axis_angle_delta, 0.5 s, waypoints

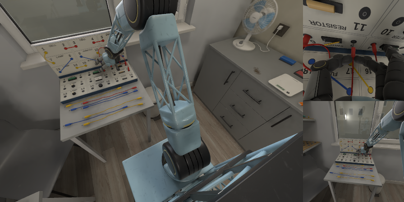R 903 81 76, 65 11 -75, -13 99 3, 4, tips 0 -15 158, 30 94 176, 0 11 161, -30 94 176. Base. Camera 6 170 692, 53 -27 -80, -46 -89 0

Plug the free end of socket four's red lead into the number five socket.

position: -0.2 -0.1 -0.2; rotation: -0.09 0.98 -0.18 0.2; gripper: 0.0; thumb: 0.0 1.1 -0.6; index: 0.0 0.0 0.0; middle: 0.0 -1.7 -1.0; ring: 0.0 0.0 0.0
base: 0.0 0.0 -0.1
